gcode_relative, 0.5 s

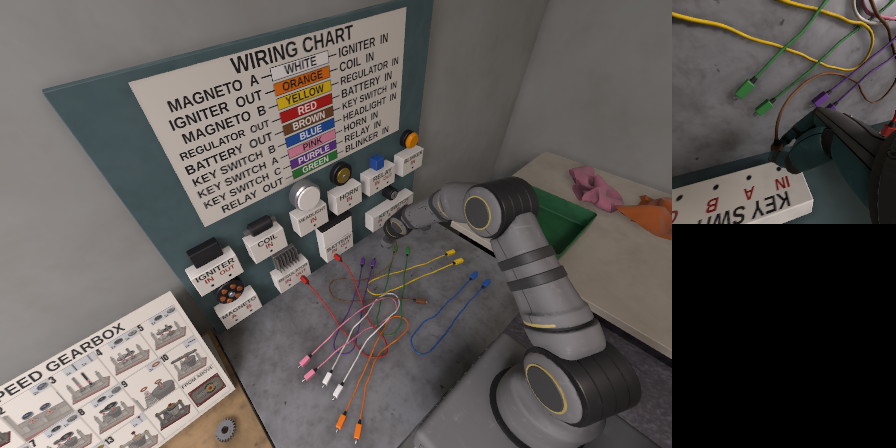R 605 -198 72, 65 -62 -43, 1 58 -82, 1, tips 14 31 104, 13 50 105, 5 38 53. Base. Camera 124 338 800, 60 -41 -69, -63 -77 -8

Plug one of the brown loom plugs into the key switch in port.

G91 G1 X15.4 Y-1.1 Z-0.5 A0.1 B3.6 C2.5 S0.0
